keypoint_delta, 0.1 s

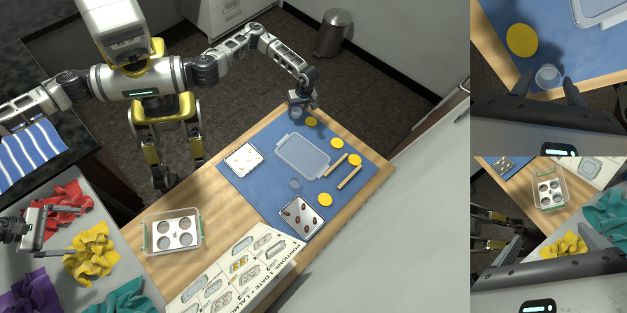R -483 762 144, 70 71 12, 17 0 -99, 110. L 269 917 695, 0 100 0, -99 0 -16, 60. Base. Camera 960, -1 89 45, 100 1 0

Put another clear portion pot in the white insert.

R500499500 L500500500504500501496500499 B500500500
